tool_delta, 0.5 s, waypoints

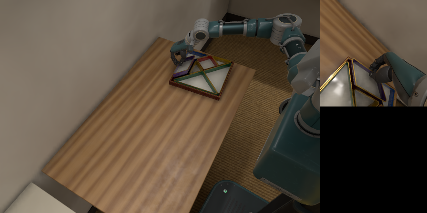R 68 843 874, 7 100 -5, -92 9 37, 0, tips 16 41 124, 24 53 126, 7 52 125, -10 43 56, -22 42 51. Camera 908, -2 81 59, 100 3 0

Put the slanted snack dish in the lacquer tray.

R500500507501501501501t505529485i496487494m497485491r500499500l500500500
